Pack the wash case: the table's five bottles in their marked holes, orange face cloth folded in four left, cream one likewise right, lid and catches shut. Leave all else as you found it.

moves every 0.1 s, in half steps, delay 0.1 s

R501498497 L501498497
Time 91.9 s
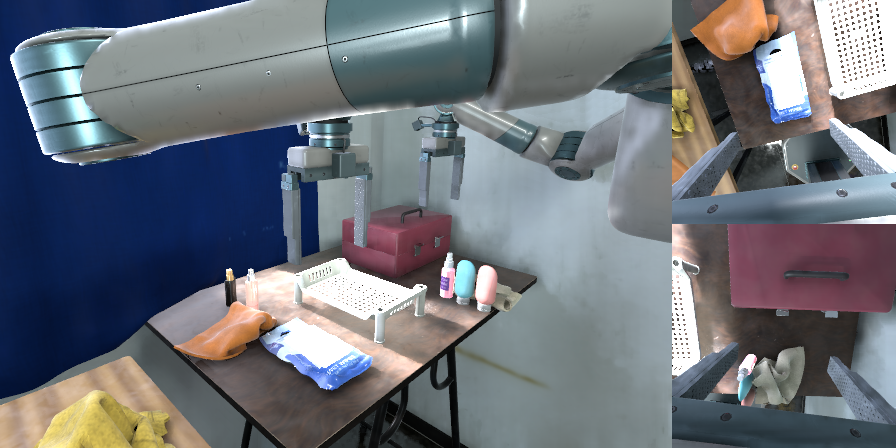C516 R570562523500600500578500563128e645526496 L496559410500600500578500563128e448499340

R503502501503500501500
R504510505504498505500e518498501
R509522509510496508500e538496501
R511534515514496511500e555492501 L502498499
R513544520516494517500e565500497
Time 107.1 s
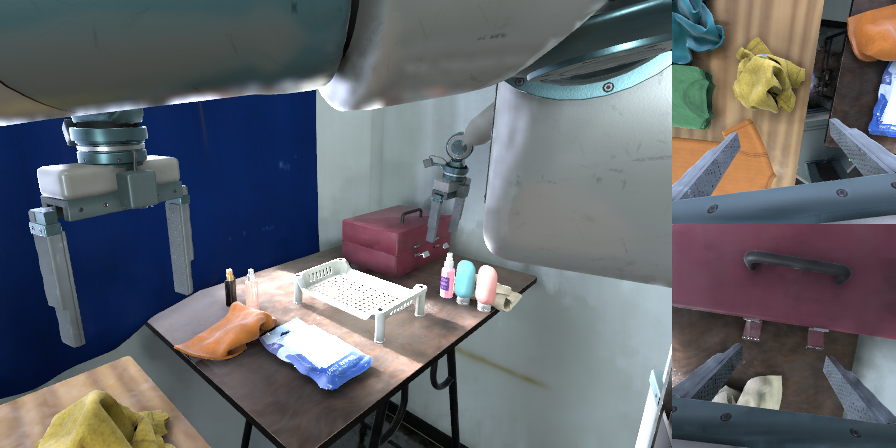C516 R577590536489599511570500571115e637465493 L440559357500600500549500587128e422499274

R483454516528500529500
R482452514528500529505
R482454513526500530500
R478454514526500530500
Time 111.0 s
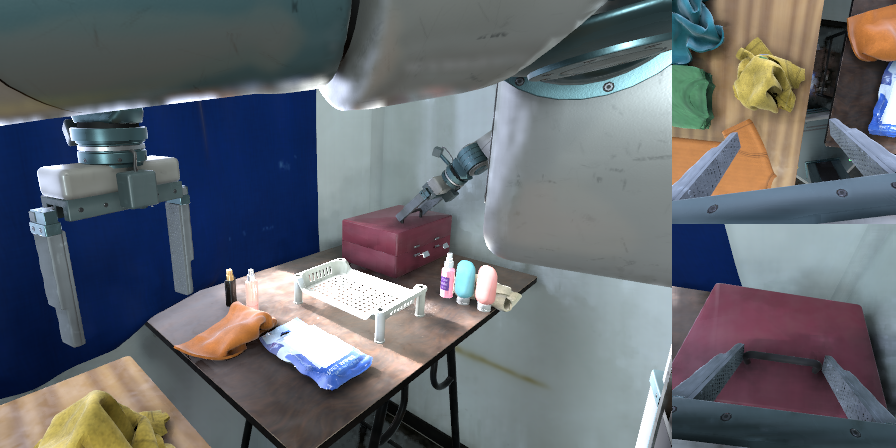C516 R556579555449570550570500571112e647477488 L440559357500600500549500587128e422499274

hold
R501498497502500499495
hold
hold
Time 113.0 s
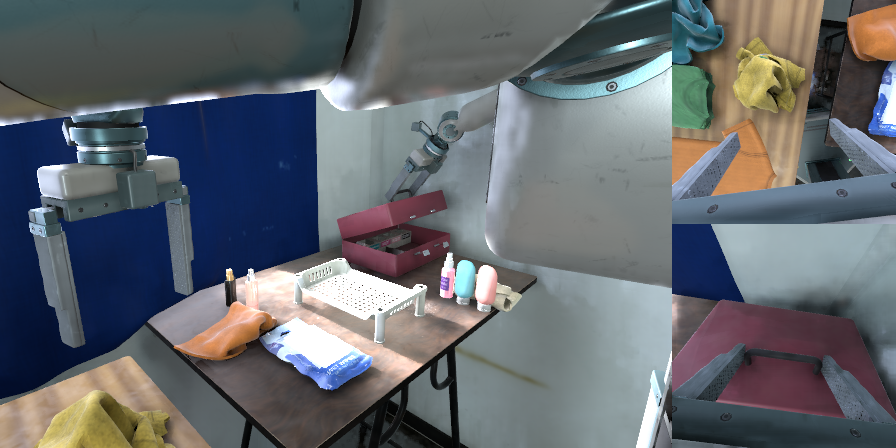C516 R548565563458581541570500571109e640472492 L440559356500600500549500587128e421499274

hold
R491496509
hold
hold
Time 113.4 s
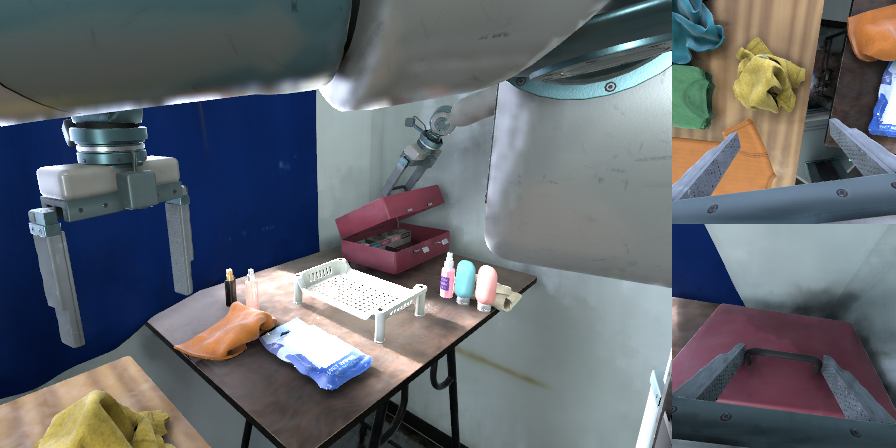C516 R546563566460582540570500571109e638475494 L440559357500600500549500587128e422499274

hold
hold
hold
R494498505500500500500
R489492509499500498500
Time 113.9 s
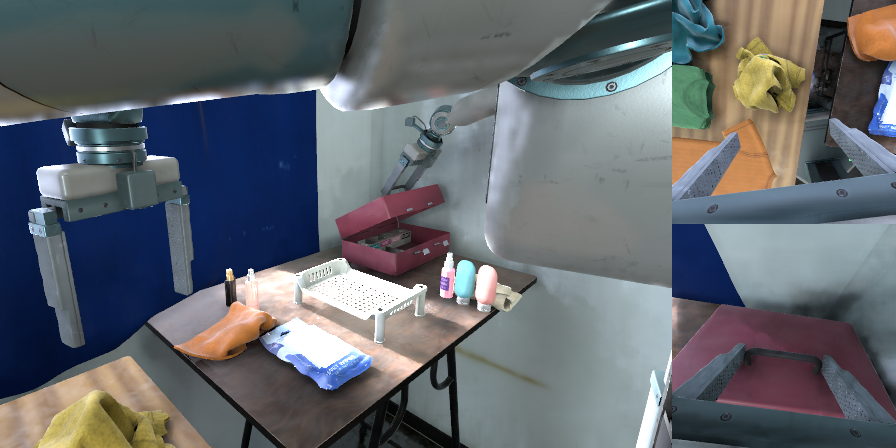C516 R546563566460582540570500571109e638475494 L440559356500600500549500587128e421499274

R481486517496500495500
R474484525495500494500
R465482533494500492500
R459480540492500493500
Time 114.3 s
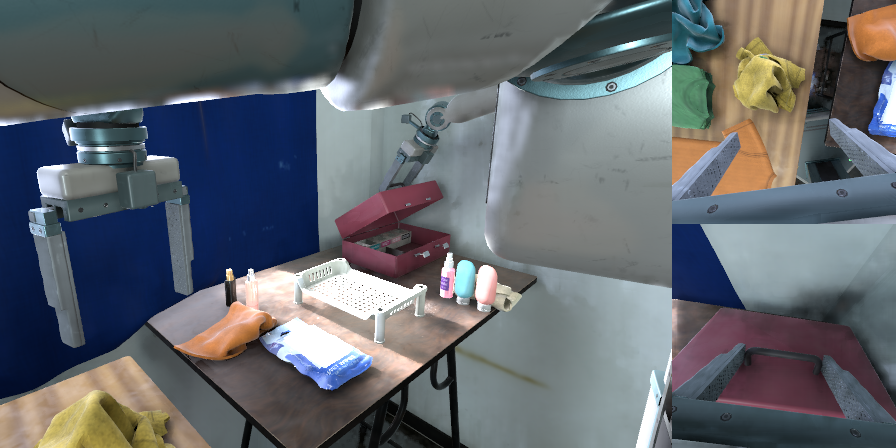C516 R544560568461584538570500571109e636477495 L440559356500600500549500587128e422499274

R456484544491500491500
R454486545491500489500
R454492545491500489500
R457496541491500491500
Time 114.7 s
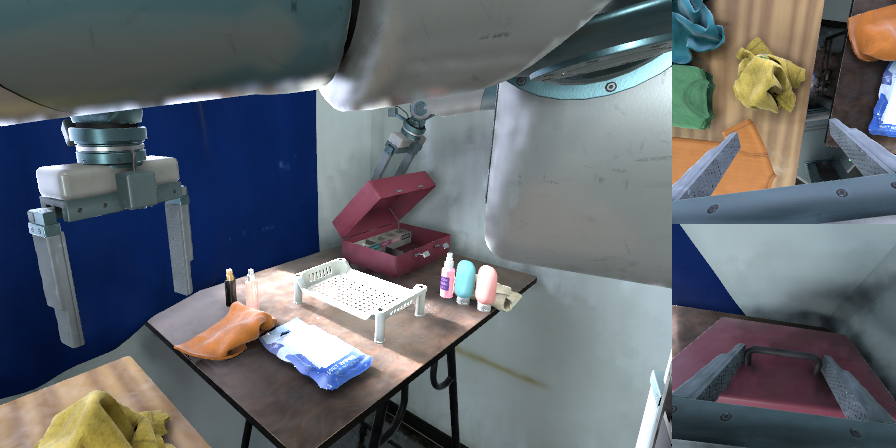C516 R537557574466588534570500571109e627486500 L440559356500600500549500587128e421499274

R465502533492500493500
R472504526495500494500
R483506516
hold
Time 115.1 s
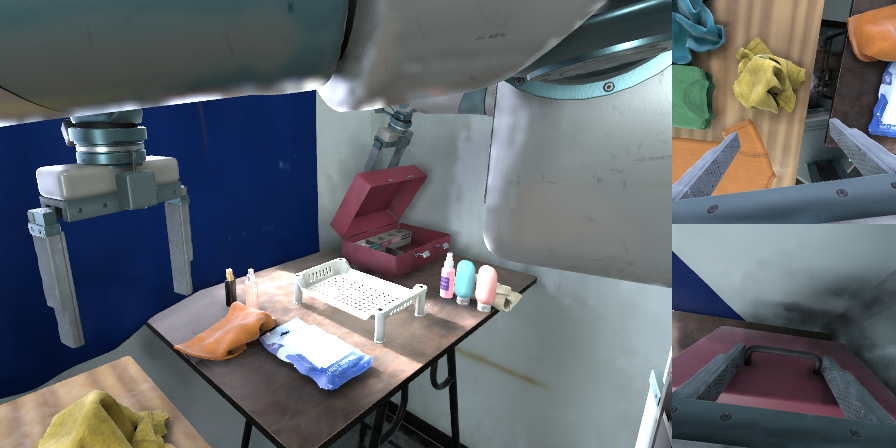C516 R531555580470591530570500571109e615493504 L440559356500600500549500587128e421499274

R498508501499500498500
R500508500
hold
hold
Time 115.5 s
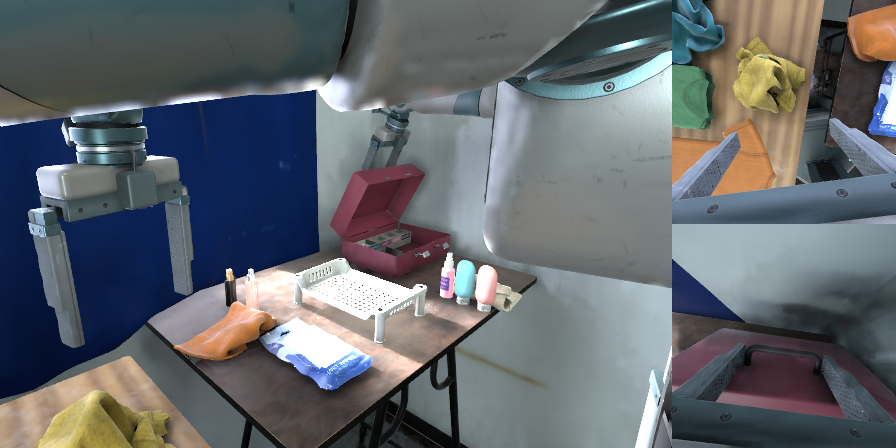C516 R530555581471591529570500571109e613494504 L440559356500600500549500587128e421499274

R497506503499500498500
R493504508497500497500
R484504514495500494500
R479504521491500491500
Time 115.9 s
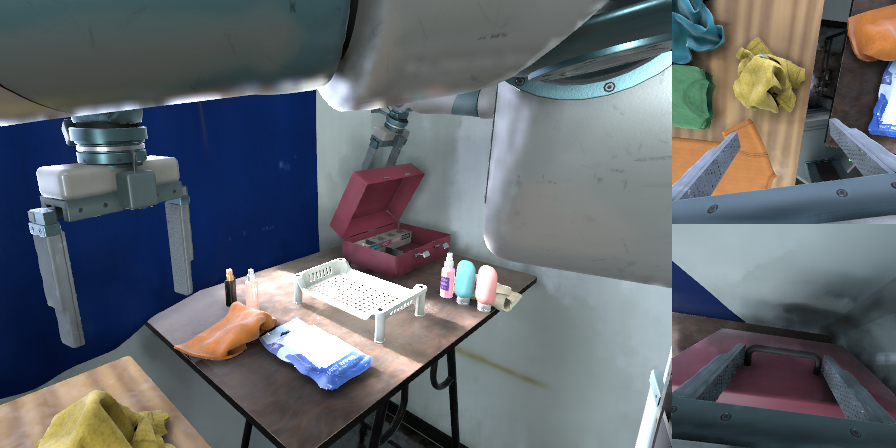C516 R529555582471591529570500571109e611495504 L440559356500600500549500587128e422499274

R472506526491500489500
R471508528489500490500
R469510529488500488500
R469512529490500487500
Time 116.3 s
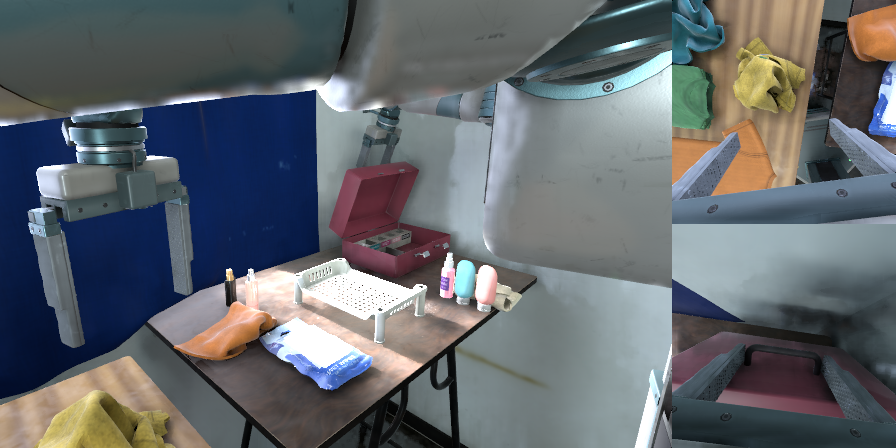C516 R525555586476594524570500571109e599498507 L440559357500600500549500587128e421499274

R471514528490500487500
R474514525491500489500
R480514520493500490500
R486512513494500492500
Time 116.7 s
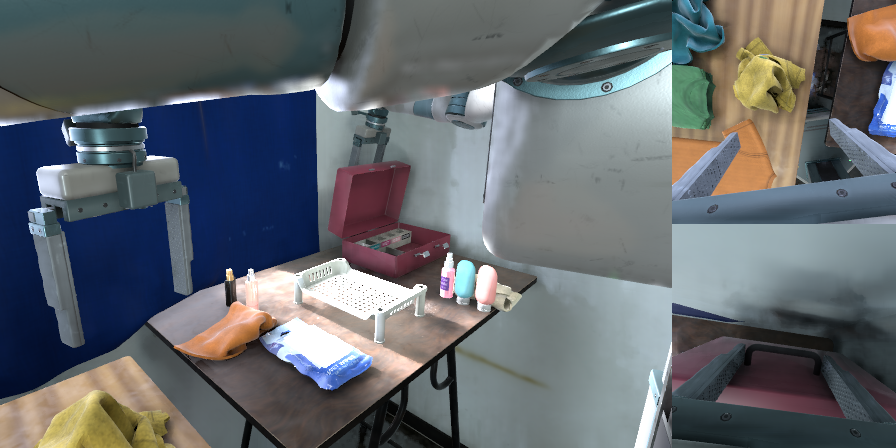C516 R520556590481596518570501572109e579497508 L440559357500600500549500587128e421499274

hold
hold
hold
hold
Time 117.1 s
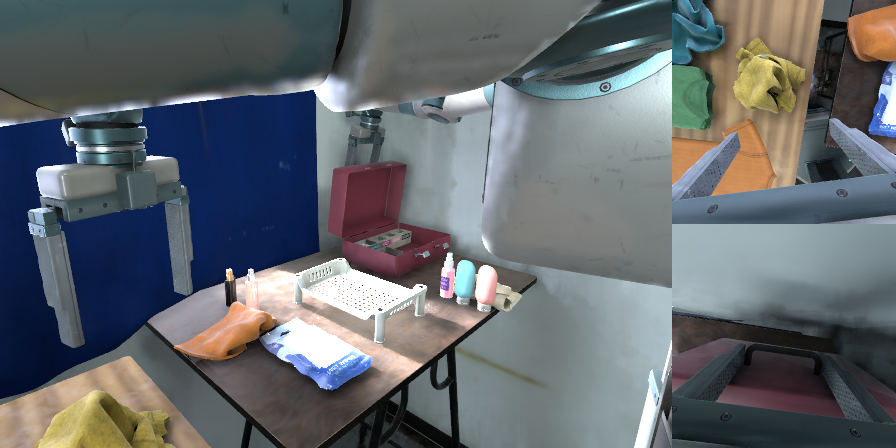C516 R518557593484598514570501572109e567494507 L440559357500600500549500587128e421499274

hold
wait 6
R500498496500500500500
hold
hold
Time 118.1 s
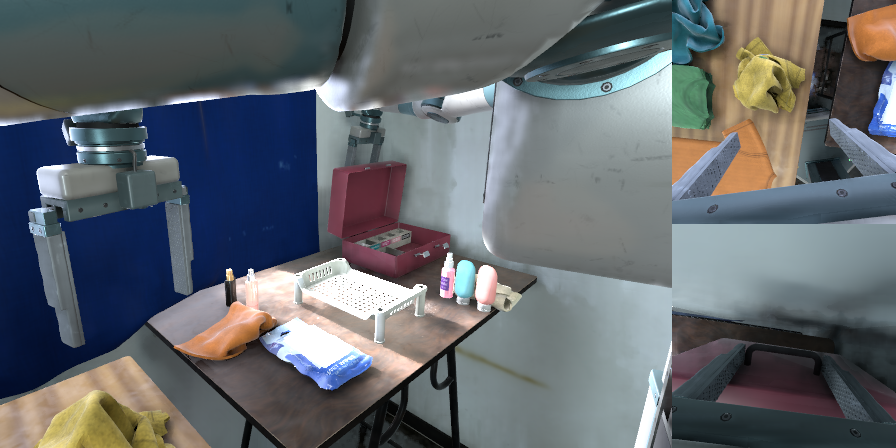C516 R518557593484598514570501572109e566493507 L440559357500600500549500587128e421499274

hold
R502496495
hold
hold
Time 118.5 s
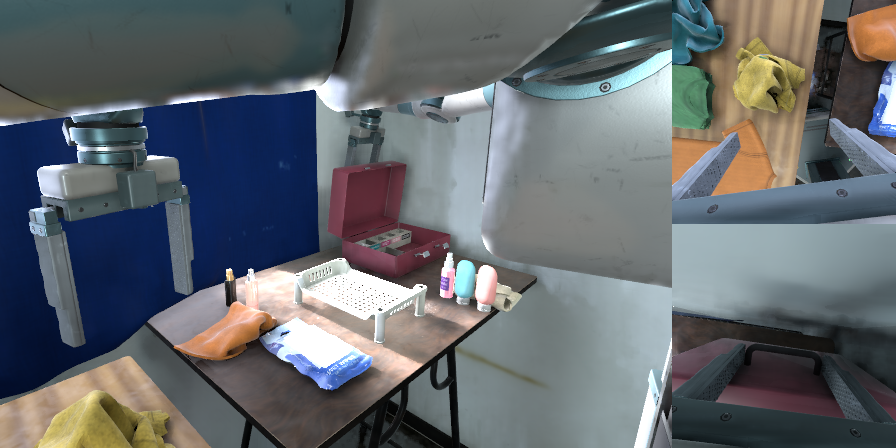C516 R518558593485598514570501572109e566493507 L440559357500600500549500587128e421499274

hold
R502496495500500500519
hold
hold
hold
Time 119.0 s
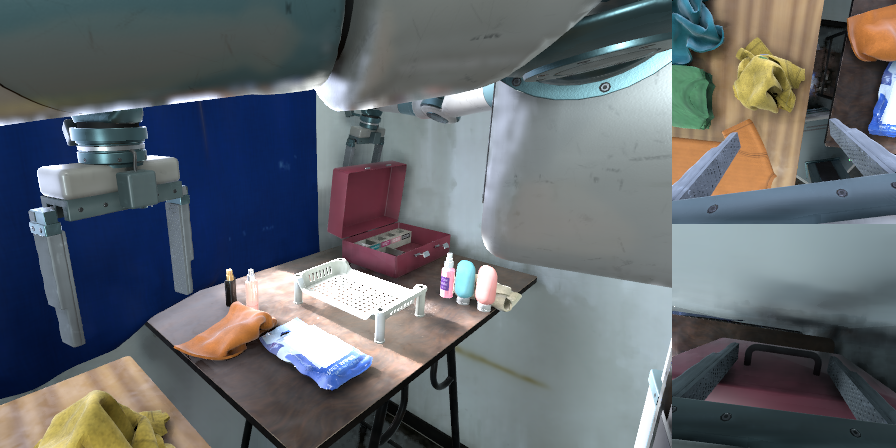C516 R518558593485598513570501572128e566493507 L440559357500600500549500587128e422499274

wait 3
R504486494504500500500
R507472492
R512448488
R515428485
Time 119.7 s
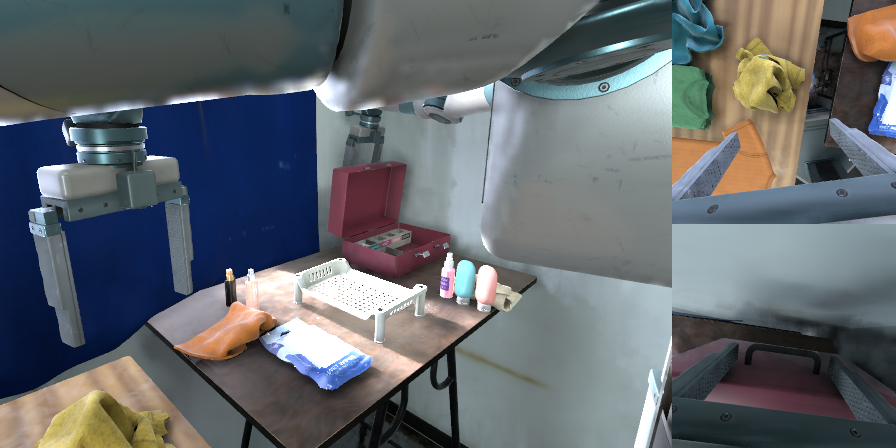C516 R518556593485598515570500572128e569494507 L440559357500600500549500587128e422499274

R515408480502500499500
R519402478
R529410467
R542428453501500502500
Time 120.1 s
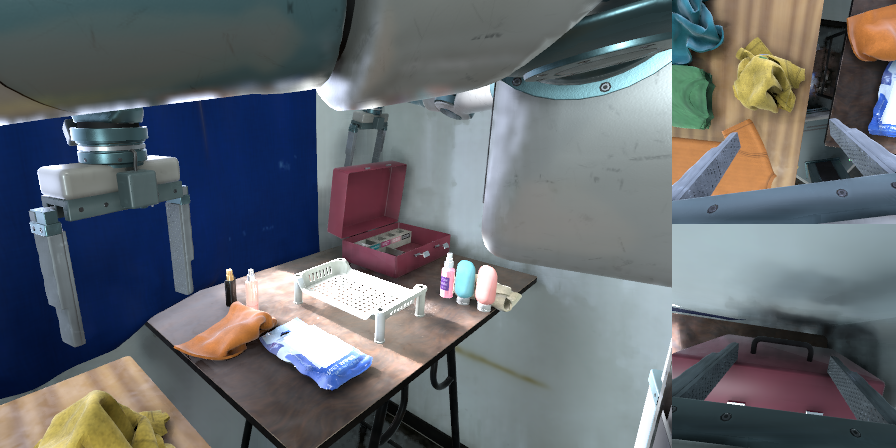C516 R520544591485598516570499571128e576491508 L440559357500600500549500587128e422499274

R557458437502500504500
R568482426502500504500
R573500419502500504500
R572510417502500504500
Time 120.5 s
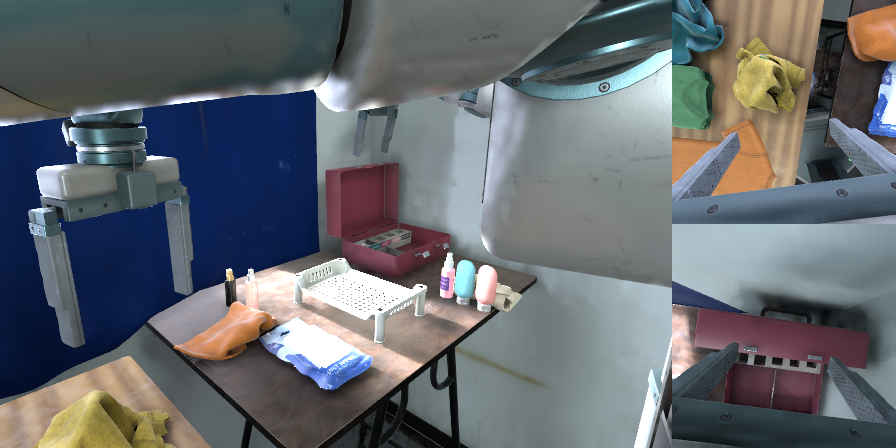C516 R528535583484597518570498571128e594491508 L440559357500600500549500587128e422499274

R571520418
R567532420
R561548426
R556564433
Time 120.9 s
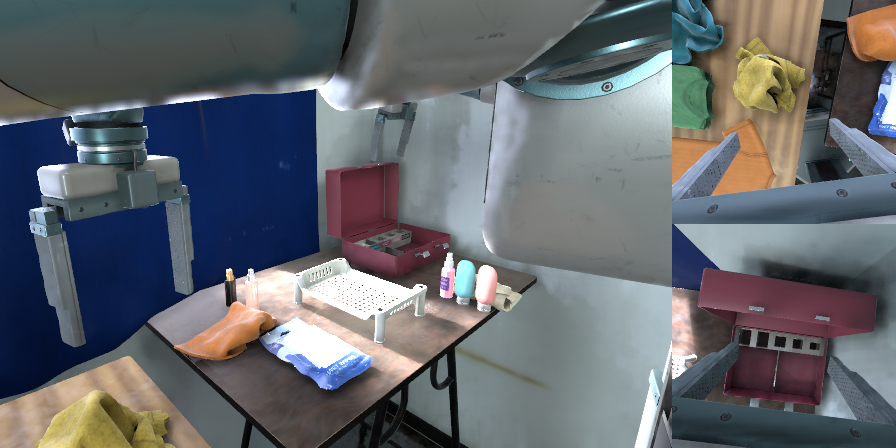C516 R539538570483597520570498571128e616488504 L440559357500600500549500587128e422499274

R547578444
R540588452496500500500
R534594458495500498500
R531594462
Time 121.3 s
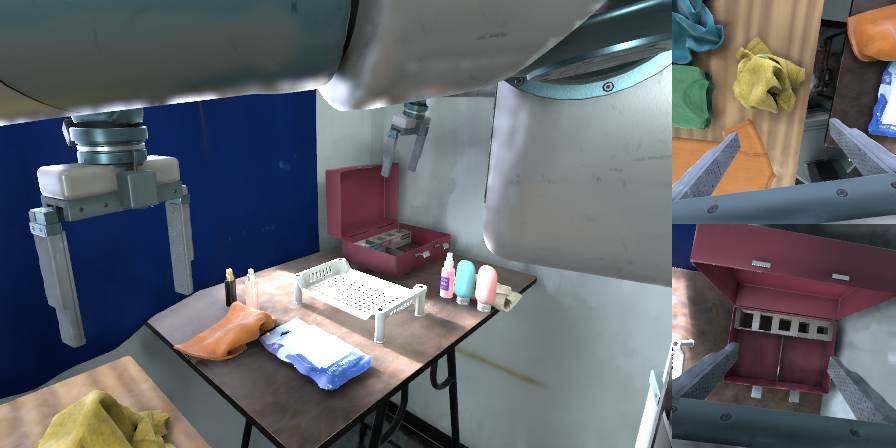C516 R547548562483597519570498571128e629483499 L440559357500600500549500587128e422499274

R528588465497498497500
R526578471497500497500
R520562476
R516548482
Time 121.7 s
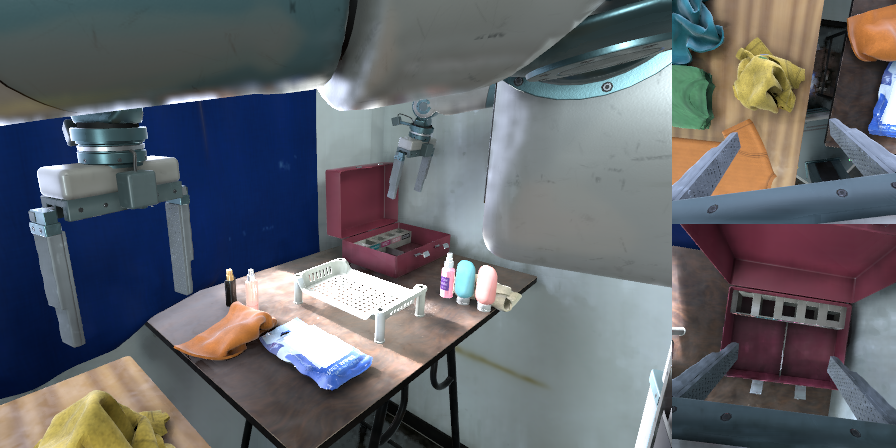C516 R552563557485597517570499571128e632481498 L440559357500600500549500587128e422499274

R508528490
hold
hold
hold
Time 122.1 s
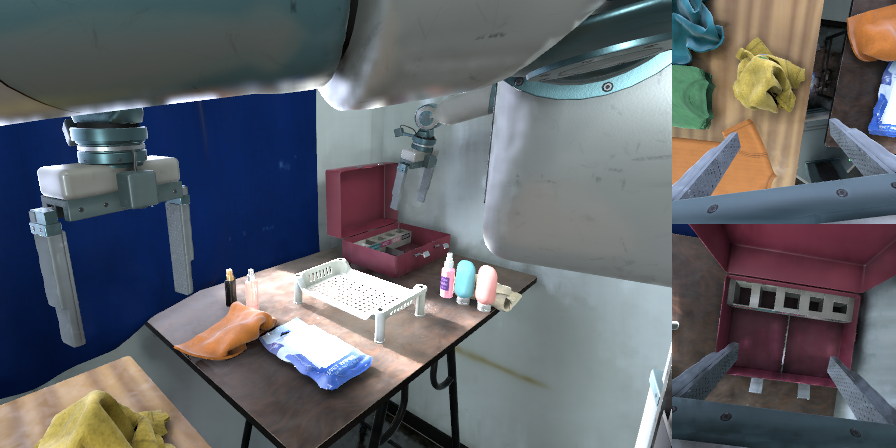C516 R554571554485598516570499571128e632481497 L440559357500600500549500587128e422499274

hold
R506498484
R512498468
R521500449499500498500
R527500433e532474483
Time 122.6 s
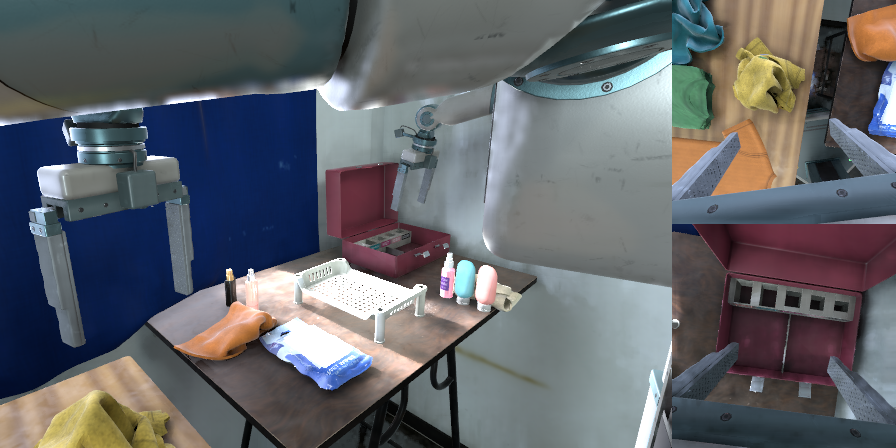C516 R554572553485598516570499571128e633480497 L440559357500600500549500587128e422499274

R532502420
R532500411
R536502405497498499500
R535502403
